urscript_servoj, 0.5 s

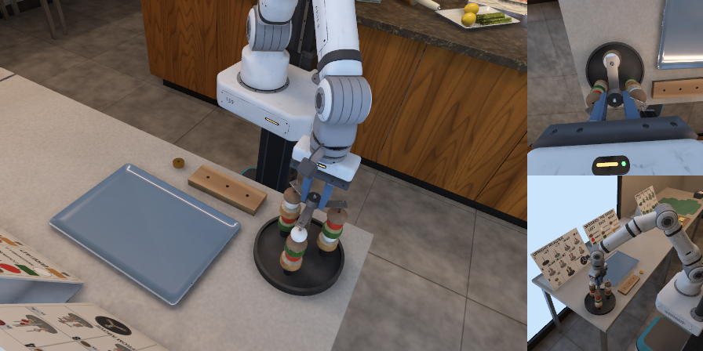R joints -44 31 97 0 52 37, 456 389 193, 0 0 -100, 12 -99 0, 27. Torso joints 522. Base. Camera 931 534 708, -63 -35 -70, -57 82 10
servoj([-0.7755, 0.5438, 1.6913, 0.0030, 0.9049, 0.6540])
rq_move(193)
set_torso([0.522])
set_base([0.000, 0.000, 0.0000])

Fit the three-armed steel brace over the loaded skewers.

servoj([-0.7758, 0.5579, 1.6994, 0.0029, 0.8838, 0.6542])
rq_move(207)
